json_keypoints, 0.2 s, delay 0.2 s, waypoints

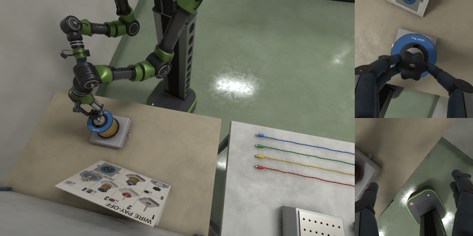R 473 -236 1065, 34 -6 -94, -45 -88 -11, 126, tips 0 -75 146, 12 74 147, -12 74 147. L 647 20 1118, 21 12 -97, 49 -87 0, 42, tips 0 29 145, 12 -30 146, -12 -30 147. Base. Camera 719 539 1836, -33 -21 -92, -52 85 -1
{"right": {"points": [432.8, -229.5, 1178.0, 506.6, -171.8, 1073.3, 440.2, -300.9, 1057.2], "thumb": [0.0, -74.9, 145.6], "index": [11.5, 73.7, 146.7], "middle": [-11.5, 73.7, 146.7]}, "left": {"points": [622.3, 5.5, 1234.8, 662.4, -7.2, 1118.2, 631.7, 46.9, 1118.3], "thumb": [0.0, 29.3, 144.8], "index": [11.5, -29.8, 146.3], "middle": [-11.5, -30.2, 146.6]}, "base": [0.0, 0.0, 0.000]}

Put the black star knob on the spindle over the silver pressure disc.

{"right": {"points": [432.3, -229.1, 1178.4, 505.9, -170.6, 1073.9, 440.0, -300.0, 1057.3], "thumb": [0.0, -74.8, 145.6], "index": [11.5, 73.6, 146.8], "middle": [-11.5, 73.6, 146.8]}, "left": {"points": [625.7, 3.3, 1227.8, 662.3, -3.1, 1111.3, 638.8, 38.3, 1111.4], "thumb": [0.0, 15.9, 141.7], "index": [11.5, -17.3, 143.4], "middle": [-11.5, -16.9, 143.7]}, "base": [0.4, 0.1, 0.000]}
